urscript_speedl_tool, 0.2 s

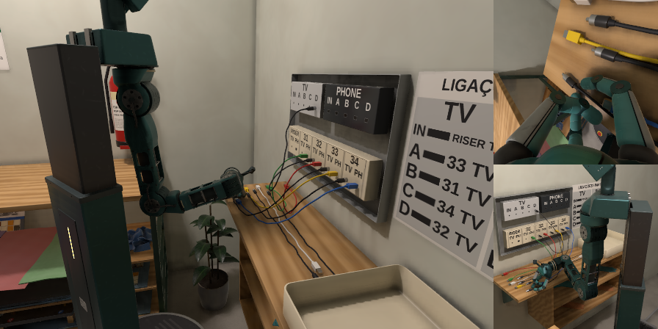R -56 477 1119, -2 72 70, 2 70 -72, 27, tips 0 29 105, 16 9 148, -16 9 147. Base. Camera 493, 0 30 95, 100 -1 0

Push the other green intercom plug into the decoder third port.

speedl(in_tool([0.000, 0.000, 0.000, 0.00, 0.00, 0.00]), a=5)
rq_move(189)
set_thumb([0.000, 0.000, 0.000])
set_index([0.036, 0.019, 0.014])
set_middle([0.009, -0.008, -0.001])
set_base([0.000, 0.000, 0.00])
